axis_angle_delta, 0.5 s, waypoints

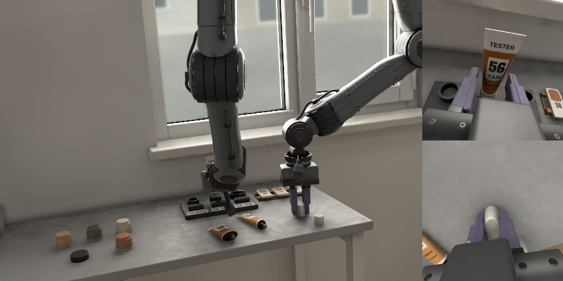R 185 -71 779, 0 0 -100, -59 -81 0, 22. L 408 44 841, 83 -44 -33, -47 -88 1, 44. Base. Camera -583 739 1211, 80 -56 -20, -59 -81 -8

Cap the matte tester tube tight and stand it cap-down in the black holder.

right position: -0.8 0.6 6.0; rotation: 0.67 -0.45 0.59 27.7; gripper: 0.0
left position: -6.3 3.3 1.0; rotation: 0.34 0.93 0.11 16.2; gripper: 7.1
base: 0.0 0.1 0.0
